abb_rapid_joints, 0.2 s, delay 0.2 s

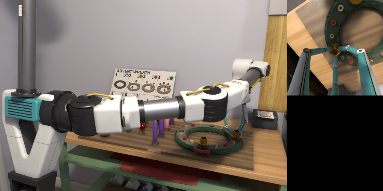R joints 107 67 -84 49 -97 102 127, 591 -626 920, 0 0 -100, 82 57 0, 23, tips 0 -18 198, 16 9 199, -14 9 198. Torso joints 231. Base. Camera -540 -656 1371, 89 38 -25, 39 -92 -1
MoveAbsJ [106.9,66.8,-83.9,49.3,-96.8,101.9,127.0], vmax, fine, tool0;
g_MoveTo 22.6;
Set_thumb [0.0,-18.1,198.4];
Set_index [16.0,8.9,198.7];
Set_middle [-14.2,8.9,198.3];
Set_torso [230.9];
Set_base [0.0,0.0,0.0];

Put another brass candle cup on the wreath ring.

MoveAbsJ [106.2,66.8,-82.3,49.3,-97.7,102.4,165.1], vmax, fine, tool0;
g_MoveTo 8.1;
Set_thumb [0.0,-5.4,193.8];
Set_index [-1.3,-0.7,191.9];
Set_middle [1.0,-1.9,192.3];
